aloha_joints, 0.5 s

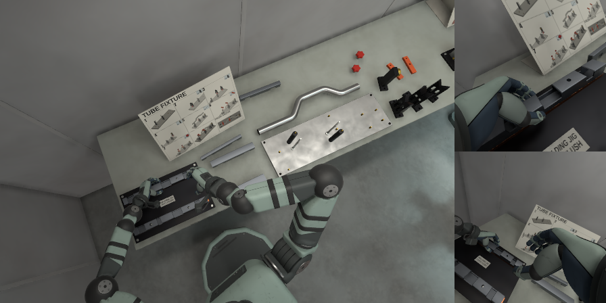R joints 153 40 58 130 53 1 22, 457 -101 300, 11 43 -89, 98 -21 2, 47, tips 12 10 105, 18 69 105, 3 69 106, -11 69 102. L joints 103 21 42 82 3 -4 -26, 594 27 47, -15 -48 -87, -95 30 0, 32, tips 12 -16 105, 17 -61 105, 3 -61 106, -11 -60 103. Torso joints 751. Base. Camera 270 -118 1258, 21 -15 -97, -62 -78 -1
[1.799, 0.369, 0.729, 1.433, 0.047, -0.070, -0.453, 0.40, 0.012, -0.016, 0.105, 0.017, -0.061, 0.105, 0.003, -0.061, 0.106, -0.011, -0.060, 0.103, 2.664, 0.697, 1.010, 2.274, 0.927, 0.010, 0.382, 0.58, 0.012, 0.010, 0.105, 0.018, 0.069, 0.105, 0.003, 0.069, 0.106, -0.011, 0.069, 0.102, 0.751, 0.000, 0.000, 0.000]

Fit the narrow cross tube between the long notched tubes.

[1.797, 0.370, 0.728, 1.429, 0.046, -0.073, -0.454, 0.58, 0.012, -0.009, 0.105, 0.017, -0.069, 0.105, 0.003, -0.069, 0.106, -0.011, -0.069, 0.103, 2.663, 0.697, 1.010, 2.273, 0.927, 0.010, 0.382, 0.58, 0.012, 0.010, 0.105, 0.018, 0.069, 0.105, 0.003, 0.069, 0.106, -0.011, 0.069, 0.102, 0.751, 0.000, 0.000, 0.000]
